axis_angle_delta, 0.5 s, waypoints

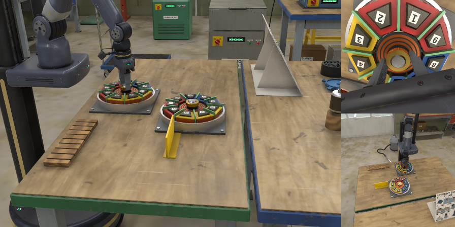R 407 -119 75, 0 0 -100, -61 79 0, 48. Base. Camera 813 -1547 641, -14 89 -43, 99 14 -3

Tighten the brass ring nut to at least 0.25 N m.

position: 0.1 0.2 -0.1; rotation: 0.00 -0.01 -1.00 43.5; gripper: 6.4
base: 0.0 0.0 0.0
